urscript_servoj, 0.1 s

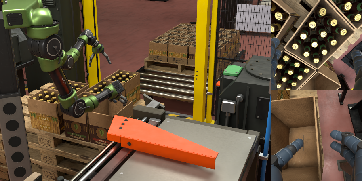R joints -34 14 80 51 -70 56, 531 201 880, 47 47 -74, 70 -71 -1, 49, tips 0 -33 146, 12 33 147, -12 33 147. L joints 52 34 77 36 -86 122, 520 676 994, 7 5 -100, 98 -18 6, 126, tips 0 75 145, 12 -74 147, -12 -74 147. Torso joints 671. Camera -36 -1910 1862, 28 88 -38, 95 -31 -2
servoj([-0.5923, 0.2492, 1.3941, 0.8922, -1.2188, 0.9705]) # right
rq_move(155) # right
set_thumb([0.000, -0.033, 0.146]) # right
set_index([0.012, 0.033, 0.147]) # right
set_middle([-0.012, 0.033, 0.147]) # right
servoj([0.9117, 0.5956, 1.3507, 0.6316, -1.4949, 2.1288]) # left
rq_move(0) # left
set_thumb([0.000, 0.075, 0.145]) # left
set_index([0.012, -0.074, 0.147]) # left
set_middle([-0.012, -0.074, 0.147]) # left
set_torso([0.671])

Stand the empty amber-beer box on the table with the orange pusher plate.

servoj([-0.6000, 0.3014, 1.2259, 0.9155, -1.1575, 0.8916]) # right
rq_move(172) # right
set_thumb([0.000, -0.027, 0.146]) # right
set_index([0.012, 0.028, 0.147]) # right
set_middle([-0.012, 0.028, 0.147]) # right
servoj([0.9116, 0.5958, 1.3497, 0.6317, -1.4946, 2.1286]) # left
